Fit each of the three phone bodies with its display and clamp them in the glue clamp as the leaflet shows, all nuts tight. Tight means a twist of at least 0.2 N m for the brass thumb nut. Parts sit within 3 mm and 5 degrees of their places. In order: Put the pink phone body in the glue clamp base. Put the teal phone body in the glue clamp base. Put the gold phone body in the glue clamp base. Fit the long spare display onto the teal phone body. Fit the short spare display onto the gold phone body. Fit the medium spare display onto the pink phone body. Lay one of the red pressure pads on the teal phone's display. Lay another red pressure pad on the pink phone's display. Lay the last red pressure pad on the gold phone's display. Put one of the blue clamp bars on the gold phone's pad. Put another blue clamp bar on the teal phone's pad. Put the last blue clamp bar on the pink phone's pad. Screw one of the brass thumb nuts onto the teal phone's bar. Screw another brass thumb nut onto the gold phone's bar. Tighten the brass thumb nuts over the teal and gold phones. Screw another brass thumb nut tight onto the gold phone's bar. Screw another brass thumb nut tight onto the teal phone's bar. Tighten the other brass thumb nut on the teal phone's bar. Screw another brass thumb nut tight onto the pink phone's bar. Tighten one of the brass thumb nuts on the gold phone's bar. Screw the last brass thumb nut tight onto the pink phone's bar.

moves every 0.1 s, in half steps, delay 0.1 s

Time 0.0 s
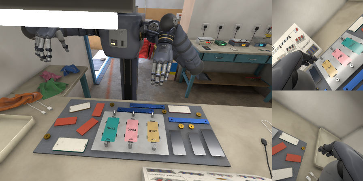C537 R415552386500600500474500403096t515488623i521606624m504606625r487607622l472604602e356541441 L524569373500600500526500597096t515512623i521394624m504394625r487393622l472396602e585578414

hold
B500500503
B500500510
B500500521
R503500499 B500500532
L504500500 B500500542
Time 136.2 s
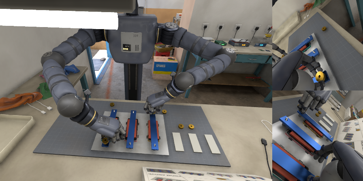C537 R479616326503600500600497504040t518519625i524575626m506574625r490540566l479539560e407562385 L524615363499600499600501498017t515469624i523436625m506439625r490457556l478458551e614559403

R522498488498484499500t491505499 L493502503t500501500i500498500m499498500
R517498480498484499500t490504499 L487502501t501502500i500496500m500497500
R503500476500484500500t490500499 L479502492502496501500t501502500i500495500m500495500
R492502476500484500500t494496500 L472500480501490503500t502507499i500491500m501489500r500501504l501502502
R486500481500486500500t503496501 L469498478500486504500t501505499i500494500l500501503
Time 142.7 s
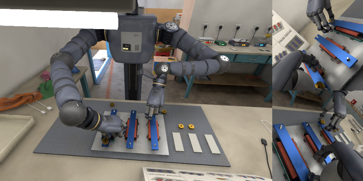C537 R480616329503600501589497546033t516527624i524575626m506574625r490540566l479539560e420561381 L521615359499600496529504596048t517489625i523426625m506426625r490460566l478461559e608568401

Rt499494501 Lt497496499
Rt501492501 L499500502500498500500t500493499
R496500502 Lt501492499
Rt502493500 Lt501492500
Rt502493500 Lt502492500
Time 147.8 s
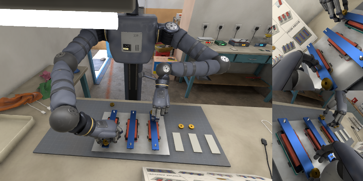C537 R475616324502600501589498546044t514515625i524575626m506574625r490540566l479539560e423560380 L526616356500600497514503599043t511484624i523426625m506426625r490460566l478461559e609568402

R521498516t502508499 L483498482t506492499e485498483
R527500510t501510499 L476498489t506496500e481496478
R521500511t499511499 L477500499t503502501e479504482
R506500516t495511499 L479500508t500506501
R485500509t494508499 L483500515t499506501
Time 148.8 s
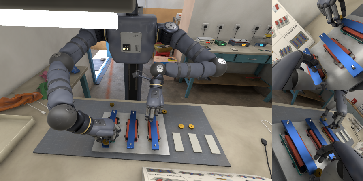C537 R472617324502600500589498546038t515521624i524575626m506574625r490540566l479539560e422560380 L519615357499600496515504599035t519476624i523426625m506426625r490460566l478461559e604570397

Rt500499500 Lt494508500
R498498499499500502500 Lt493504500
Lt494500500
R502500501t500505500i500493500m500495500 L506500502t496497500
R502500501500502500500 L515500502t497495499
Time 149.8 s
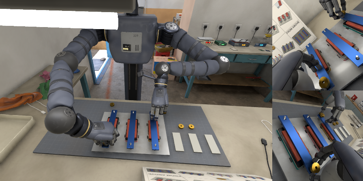C537 R473616321500600500590500543024t515526624i524564625m506566625r490540566l479539560e425559379 L526616358499600496514504599045t513486624i523426625m506426625r490460566l478461559e609569402

R498500499500518500500t500499500i500501500m500495500 L494498475t502492500
R498502499500530500500t500499500m500495500e456498510 L485500479t503495500
R497502501500544500500t501511497i499493498m500496498r500500499l500500499 L478500486
R497500501500556500500t502526491i498486495m500490494r500500497l500500497 L475500494t504500500e480500480
R497500501501562498500t505537484i497480493m499483491 L472500506t505501500
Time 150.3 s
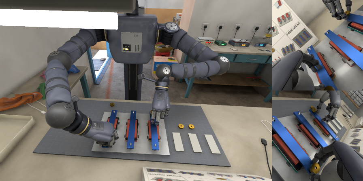C537 R473617321499600500598501522019t515528624i524563625m506561626r490540566l479539560e415560382 L525616352499600496515504599035t511476624i523426625m506426625r490460566l478461559e607569400

R499500502499564497500t506537483i496480492m499482490r500500497l501500497 L477500514t504503500
R501498503498564499500t507536484r500500497 L486502522t503505501
R501498503500564500500i496480492m498482491r500500497l501501498 L496500526t502507501
R501498503500564500500r500500497l500501498 L506500525t500508501
R501498503500564500500t508536483r500500497l500500498e472462511 L514500523t498510501
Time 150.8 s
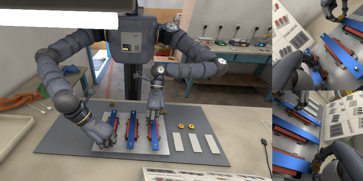C537 R472617321500600500594500465015t513530624i524561625m507561625r490540561l479540555e400558388 L520616355499600496515504599033t518473624i523426625m506426625r490460566l478461559e604570397

R501498503500564500500m500483491l500500498 L523502517t496511501
R501500503500564500500r500501498l500501498 L530502509t493511501
R502500501499564502500 L532502499t490508500
R503498502499564502500 L529500488t489503500
R503498502500564500500i496479491r499501499l500501499 L520500480t491497499
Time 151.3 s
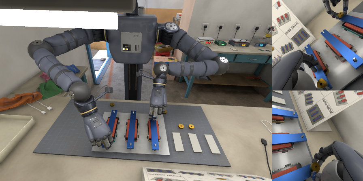C537 R472617321500600500559500419015t513531624i525561626m508561625r491541558l479541552e396550389 L524616359499600497514503599048t519489625i523426625m506426625r490460566l478461559e608569401

R502500501500564500500 L509498475t496495500
R503500502500564500500t510536483r499501499 L496498476t499494500
R503498502501564503500 L496500481t502494500
R504498500501564503500 L508500488t504494500
R504498500500564500500t511536483m497481491r500501499e550504477 L521500501t506495500
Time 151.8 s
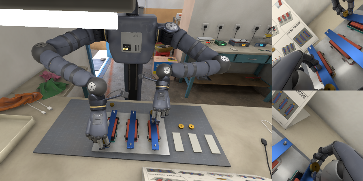C537 R472617321500600500504500400014t512531624i527560625m508561625r490542556l478542551e401553386 L526616353500600497515503599043t509484624i523426625m506426625r490460566l478461559e609568401

R504498500500564500500 L521500523t504499500
R504498500501556503500 L506502539
R504498500501534503500t511537482m498483491 L480504547504500500500
L465502540507500500500e475510477
L475502524506500499500e480504480
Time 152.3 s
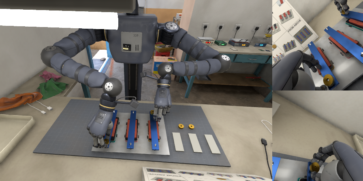C537 R472617321500600500456500410014t513531624i527560625m507560625r490543556l478542551e412555382 L527616359499600497514503599040t515480624i523426625m506426625r490460566l478461559e611568403

R506498499500500500500 L492500509
R506498499t511537482i493479491
hold
L501500498
hold
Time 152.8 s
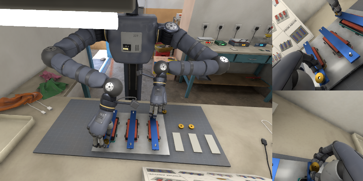C537 R472617321500600500455500411015t516530624i526561625m507559625r490543556l478542551e412555382 L524616363500600500515500599040t515481624i523426625m506426625r490460566l478461559e608569401

Rm499485492
L504502498
hold
hold
R508498498500496500500t506534485i495479491m498487493 L502498501500502500500t500499500i500501500m500501500
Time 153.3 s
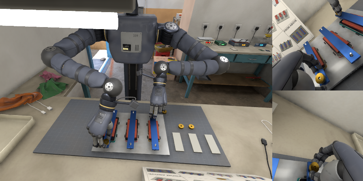C537 R471617321500600500455500411015t518530624i525561626m508558624r490543556l478542551e412555382 L524616362500600500514500599040t515481624i523426625m506426625r490460566l478461559e608569401

R508498498500492500500t503516495i497490497m499494498 L501498503500504500500t500495500i500504500m500504500
R508498498500476500500t500499500i501500500m500501500 L502498501500504500500
R508498498500456500500t500498500i501501500m500502500e466488512 L502500501500504500500t500496500i500504500m500504500
R506498499500434500500t500498500i501503500m501503500 L502500501500506500500t500496500i500504500m500504500
R504500500502418501500t501497500i500504500m501503500 L500500500500510500500t500496500i500504500m500504500
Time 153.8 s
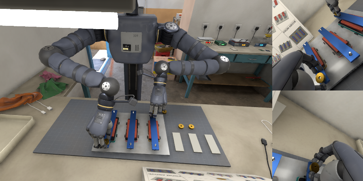C537 R472617321500600499471499404020t518527624i525563626m507561625r490543556l478542551e408554383 L524616363500600500517500599031t515476624i523430625m506430625r490460566l478461559e609568401

R502500501500412500500t500492500i500509500m500509500r500499502l500499501e449490524 L500500500500518500500t500496500i500504500m500504500
R502500501500414500500t498493500i499508500m500512500r500498506l501498505 L500500500500526500500t500501500i500504500m500504500
R497500501500420500500t497495500m498509500r500500505l500499503e469480516 L500500500500536500500i500504500m500504500
R496500500501426498500t498499500m499503500r500499503l501498503 L500500500500546500500i500504500m500504500
R497498498501430498500r500500502l501498503 L500498500500552500500i500504500m500504500
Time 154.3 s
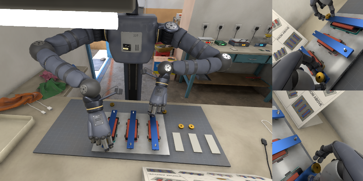C537 R473617321499600500545500411038t517520624i525573626m507574625r490541561l478540555e397550388 L524616363500600500537500593023t515475625i523437625m506436625r490460566l478461559e612566404

R497498498498432499500t499501500i499500499r500500502 L500498500499552502500i500499500m500504500
R498500499498438499500r500500502l500500502e506518499 L500500500502552501500i500499500m500504500
R500500500500460500500m499500500r500500502 L501500503502558501500t500492499i499505499m500502499
Rr500500502l500500501 L501500503500564500500t502477493i498513496m500508495r500500498l501500498
R502500501l500500501 L501500503499566502500t503466486i497518493m499514492r500500497
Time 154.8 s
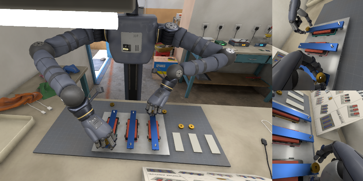C537 R472616321500600499585500447038t515520624i524573625m507574625r490541564l479539558e397552388 L524616362500600500576500565020t516474624i524437626m506441625r490460566l478461559e617560408

Rr500499501l500500501 L501500503500566500500t503470488r500500497l501500497
Rr500499501 L502498501500568500500t502474490i498516494m500512494r500500497e487490480
L500498500500568500500t501477491m501511495r500500497l500500498
L502500501500568500500t501475491i498517494r500500497l500500498
L501500503500568500500t501476491i497516494r500500497l500500498
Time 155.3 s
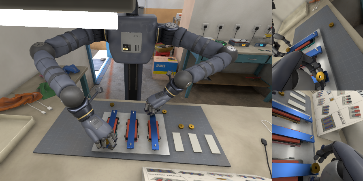C537 R473616321500600500585500448038t515520624i523573625m506574625r490540566l478539559e397552388 L524616363500600500600500509016t517470624i524438625m506441624r490460561l479460556e615558404

L502500504500568500500t501475490m500512494r500499497l500499498
L503500502500568500500t501471488i496518493m499514493l500499498
L503500502500568500500t500475490i496517494m499512494r500499498l500499498e458502462
L503500502501564498500t500472488i496519492m500513493l500499498
L502500501499540497500t500469486i497521491m501515492r499499499
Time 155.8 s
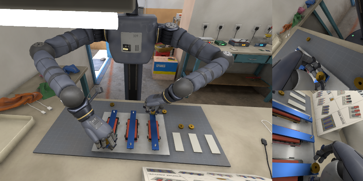C537 R472616321500600500585500448038t515520624i523573625m506574625r490540566l478539559e397552388 L524616363499600500587501450015t517470624i524438626m504442624r490459558l479459552e605560395

Lt500467485i497523491l500499499
L505500503498504499500i496522491r499499499
Lt498467485r500498499
hold
Rt500504500i500497500m500496500 L505500503501500498500t498474490i497517494m499511495
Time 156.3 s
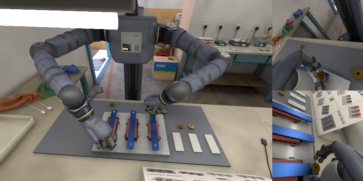C537 R472617321500600500585500448038t515520624i523573625m506574625r490540566l478539559e397552388 L523616363499600500576501435015t519470624i524437626m507442624r490457556l478458551e602560392

Rt500505500i500496500m500495500 L505500503501498498500t499491497i499506498m500504498r500501500
R502498501500504500500m500495500 L505500503500492500500t500501500i500499500m500499500
Rt500504500i500496500m500495500 L505500503498476499500t500502500i500498500m501498500
R501498503500506500500t500504500i500496500m500495500 L505500503498456499500t500503500i500497500m501497500
R501500503500508500500t500504500m500495500 L505500503500438500500t500504500i500497500m501496500
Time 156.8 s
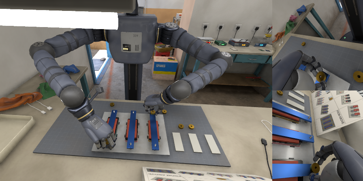C537 R473616321500600500584500446026t515526624i523568625m506567625r490540566l478539559e397552388 L524616363499600500583500445020t519472624i524435626m507439625r490458556l478458551e603560393

R500500500500510500500t500504500i500496500m500495500 L505502503500424500500t498508500i500491499m500488500r500500503l500502504e547486542
R500500500500522500500t500499500m500495500 L503502502500418500500i500493499m499487500r500501503l500501503
R499500502500536500500i500496501m500501500 L500500500500418500500t497504501r500502507l501502505
R499500502500540500500i500496500 L499498502500420500500m500498500r500500504l500500503
R497500501500540500500i500497500 L499496502499426502500r500500504l500500503
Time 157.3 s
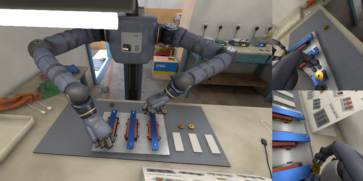C537 R473616321500600500571500430022t515527625i524563626m506564626r490540566l478539559e396550388 L525617363500600501599500511040t516480624i524426625m506425625r490460562l478460555e614558403

R498500499500542500500t501514497i499494498m500492498r500500499l501501499 L499496502499452502500m500502501r500500502l500500502
R498500499500544500500t502524493i498490496m500487495r500500497l501501497e508490495 L497498501r500500502
R498500499500544500500t502520494m500489496 L498500499500496500500r500500502l501500501
R500500500500542500500t503523492i498488496m499489495r500500497l501500497 Ll501500501
R500500500500542500500t503526490i498486495m499487494r500500497 Lr500501501
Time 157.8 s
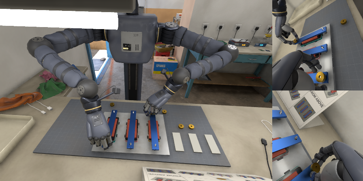C537 R472617321500600500540500408017t515530624i524562625m506562625r490540563l479540556e397547388 L524616363500600500592500539039t516480625i524426625m506427626r490459565l479460558e617556407

R500500500500542500500l500500498 Ll500501501
R500500500500544500500r500500497l500500498e522500488 L500500500
R501500498500544500500l500500498
R501500498499542502500r500501497l500501498
R501500498500542500500t503529488i496485494m500486493
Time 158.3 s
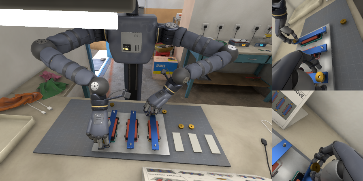C537 R472617321500600500501500400016t515530624i525561625m505561625r490540559l479540553e402548385 L524616363499600500592500539039t516480625i524426625m506427626r490460566l478461559e617557407

R500500500500542500500t504533485i496484493m500484492l500501499
R500500500502542501500t504536483i496482492m500482491r500501499l500501499
R500498500502542501500t504533485i497483493m499483492e535500486
R500498500500540500500t502527489i497486495m499487494r500501499l500501499
R500498500500526500500r499501499
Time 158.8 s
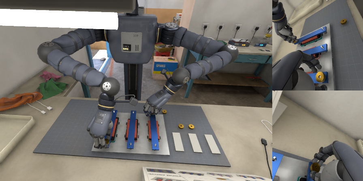C537 R472617321500600500463500407015t515531624i525561625m505561625r490542557l478541551e410550382 L524616363500600500592500539039t516480625i524426625m506427626r490460566l478461559e617556407

R500498500500510500500
R500498500500502500500t503525490i497487495r500501499
hold
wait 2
R500498500 L502500501
L501500503
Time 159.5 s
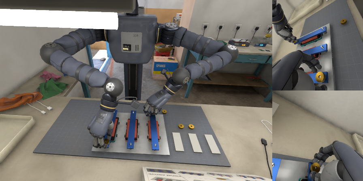C537 R472617321500600500456500410016t515530624i524561625m506561625r490543556l478542551e413551381 L524616363500600500592500539039t516480625i524426625m506427626r490460566l478461559e617556407

hold
hold
hold
R500498500500498500500t501515496i498493498m500493497 L500500500500502500500t499494500i500504501m500506500
R500498500500494500500t500501500i500499500m500499500 L500500500500504500500
R502498501500476500500t500499500i500501500m500501500 L498500499500504500500t500494499i500505500m500506499
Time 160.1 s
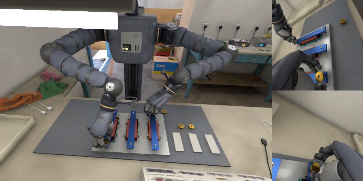C537 R472616321500600500457500410017t515529624i524562625m506562625r490543556l478542551e413551381 L524616363500600500593500538033t515477625i524428626m506430626r490460566l478461559e617556407

R502498501500456500500t500498500i500503500m500503500 L498500499500506500500t500494500i500507500m500506500
R502498501500436500500t500497500i500504500m500504500e453486518 L500498500500508500500i500506500m500505500
R500500500500420500500t500494500i500507500m500507500r500499502l500499501 L500498500500510500500t500496500i500506500m500505500
R499500502500414500500t500493500i500508500m500509500r500499504l500498504 L500500500500522500500t500500499i500507500m500501500
R499500502501414498500i499506500m500506500l501497504e454488523 L502500501500534500500t500491498i499505499m500505498
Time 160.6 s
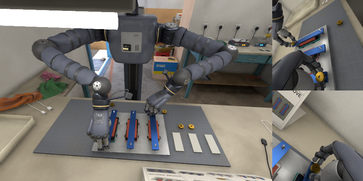C537 R473616321499600500508500400030t515524624i525569625m506569625r490542557l478541551e404548384 L524616363499600500595500530020t515471625i524436626m506436626r490460566l478461559e617556406

R499500502501420498500r500499506l501499505 L502500501500538500500t502477492i498511496m499512495r500499498l501500498
R500500500500428500500r500500504e486480508 L502500501500536500500t502471489i497513494m499514493r500500497
R500500500500432500500r499500503l500500503 L499500502500534500500t502471488i497515494m499515493r500500497l501500497
R500498500499434497500r500500502 L499498502500532500500t501469486i497517493m500516492r500500497
R497500501501438498500r500500502l500500502 L499498502500532500500t500464483i497520492m500517491r500500497l501500498
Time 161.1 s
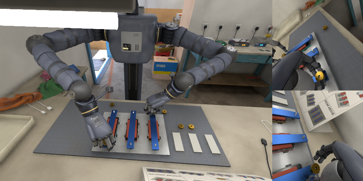C537 R473616321499600500570501428038t515520624i524573625m506573626r490541563l478539558e397545388 L524616363500600500600500498016t519468624i524437625m505438625r490460563l479461557e614557403

R497500501500456500500r500500502 L499498502500536500500t499465483r500500497l500500498
Rr500499501 L499498502500540500500t498465483r500500497l500500498
Rr500499501 L500498500500542500500t496465483m501516492l500500498
L499496502500544500500r500499497l500499498
L499498502500544500500
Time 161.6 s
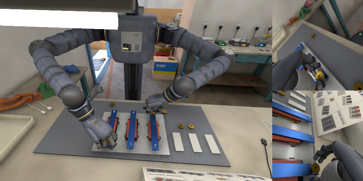C537 R473616321500600500585500448038t515520624i524573625m506573626r490540566l478539559e398550388 L524616363499600500594501465014t522468624i524437625m505440624r490460559l479461553e609559398

L502498501500544500500t493465483m500515493l500499499e472498473
L502498501500544500500t491465483m500514493r499499499l500499499
L500498500498544499500
L500498500498544499500t489467483i496518493m500516492r500499499l500499499
L500498500500544500500
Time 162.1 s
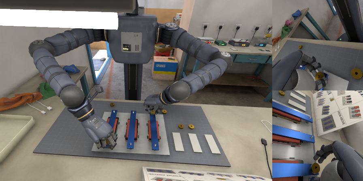C537 R473616321500600500585500448038t515520624i524573625m506573626r490540566l478539559e398550388 L524616363499600500573501431013t524466623i525438625m505439625r490458557l478459551e602560392

L500498500501544498500
L502500501501542498500t488467483r499499500e467494477
L502500504499530497500
Lt491467483i496521491
L504500505500504500500
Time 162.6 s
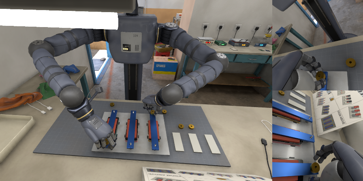C537 R472616321500600500585500448038t515520624i524573625m506573626r490540566l478539559e398550388 L524616362500600500547500412014t519467624i524436626m504441624r490457556l478458551e594560386

hold
Lt490467483m501514493
Rt500503500i500497500m500497500 Lt490471487i498519493m501512494
Rt500505500i500495500m500495500 Lt495487496i500508498m501505498
R502498501498502499500i500495500m500495500 L503500502501496498500t500501500i500499500m500499500
R502498501498504499500t500504500i500495500m500494500 L505500503501480498500t500501500i499498500m500498500
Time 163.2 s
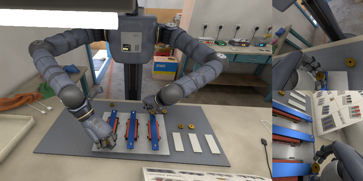C537 R472616321500600500585500448033t515523624i524570625m506570626r490540566l478539559e398550388 L524616363499600500547501412015t519468624i524436626m504441624r489457556l478458551e594560386

R500498500500506500500t500504500i500495500m500494500 L505500503500460500500t499502500i499497500m500497500
R502498501500508500500t500504500i500495500m500494500 L505500503498440499500t499503500i499497500m500496500
R502500501500508500500t500504500i500495500m500494500 L503500502500422500500t498510500i500491500m501489500r500501502l500501503e557492541
R500500500500520500500t500499500i500495500m500494500 L502500501500414500500t497509500i501493500m501488500r500502506
R500500500500534500500i500494500m500500499e498470499 L501500503500412500500i501497499m502492500r500500505l501502506
